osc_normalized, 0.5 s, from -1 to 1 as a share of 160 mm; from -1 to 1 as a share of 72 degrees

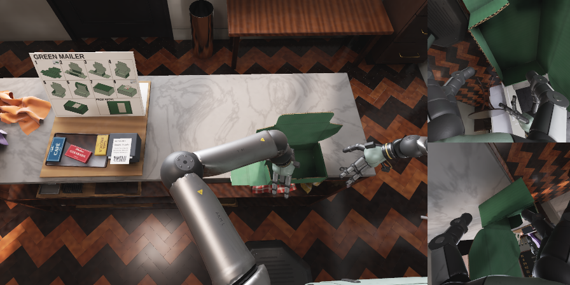R 530 -221 954, 9 60 -79, -86 45 24, 82, tips 0 -55 145, 23 103 129, 0 45 146, -23 102 129. L 489 31 990, 3 -38 -92, 91 -36 18, 86, tips 0 56 145, 23 -102 129, 0 -48 147, -23 -102 129. Base. Camera 200 338 1940, 40 -2 -92, -4 -100 1

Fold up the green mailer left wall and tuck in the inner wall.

[-0.011, 0.209, 0.036, -0.129, 0.191, -0.409, 0.23, 0.000, 0.077, -0.053, 0.000, 0.000, 0.000, 0.000, -0.107, -0.078, 0.000, 0.000, 0.000, 0.020, 0.714, -0.146, -0.064, 0.340, 0.742, -0.21, 0.000, -0.006, -0.002, 0.000, -0.007, 0.005, 0.000, 0.013, -0.001, 0.000, -0.006, 0.000, 0.000, 0.000, 0.000]
